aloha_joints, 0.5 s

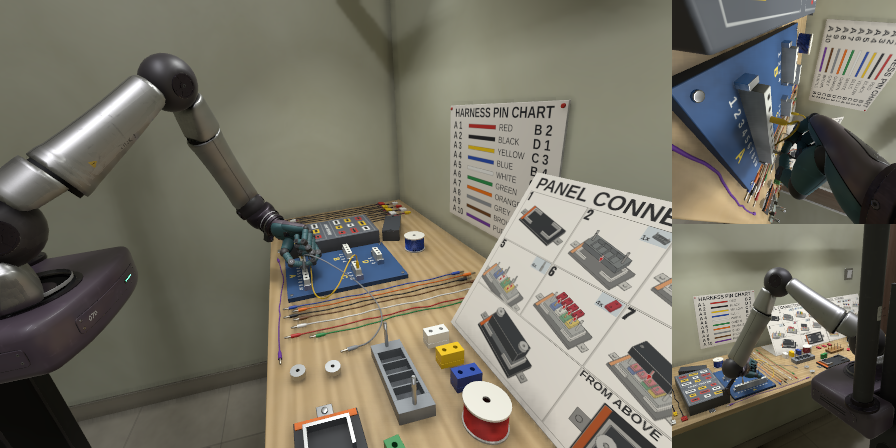R joints -37 58 14 94 -81 79 84, 486 182 53, 0 -83 -56, 100 0 0, 0, tips 17 38 106, 19 54 109, 7 45 63, -11 43 55, -22 42 50. Torso joints 663. Base. Camera 482 -495 405, 13 93 -35, 98 -18 -12
[-0.647, 1.018, 0.251, 1.638, -1.417, 1.374, 1.458, 0.00, 0.017, 0.038, 0.106, 0.019, 0.054, 0.109, 0.007, 0.045, 0.063, -0.011, 0.043, 0.055, -0.022, 0.042, 0.050, 0.663, 0.000, 0.000, 0.000]

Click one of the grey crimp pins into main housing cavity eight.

[-0.656, 1.028, 0.252, 1.637, -1.415, 1.375, 1.469, 0.00, 0.021, 0.055, 0.095, 0.023, 0.037, 0.096, 0.007, 0.045, 0.063, -0.011, 0.043, 0.055, -0.022, 0.042, 0.051, 0.662, 0.000, 0.000, 0.000]
